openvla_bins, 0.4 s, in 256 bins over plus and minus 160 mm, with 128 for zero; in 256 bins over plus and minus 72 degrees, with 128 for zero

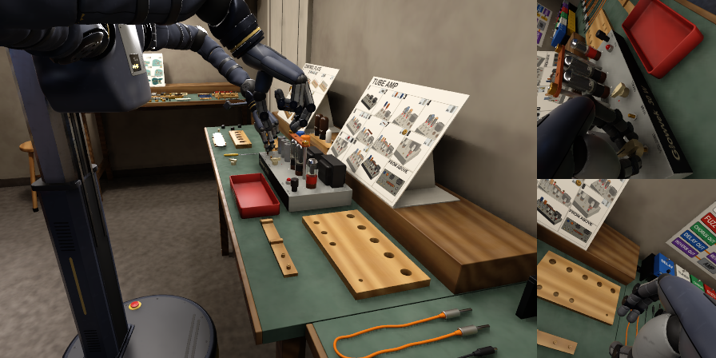R 23 -98 597, 0 92 38, 100 -2 6, 30, tips 15 24 124, 23 69 125, 6 70 125, -10 40 66, -21 39 60. L -2 -120 1238, 24 86 44, -31 -36 88, 12, tips 15 -33 124, 24 -62 126, 6 -58 125, -10 -43 56, -22 -42 51. Base. Camera 450, 0 -92 -38

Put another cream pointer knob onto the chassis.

128 128 128 128 128 128 80 128 128 128 128 128 128 128 128 128 128 128 128 128 128 128 127 136 131 128 128 128 0 128 128 128 128 128 128 128 128 128 128 128 128 128 128 128 128 128 128
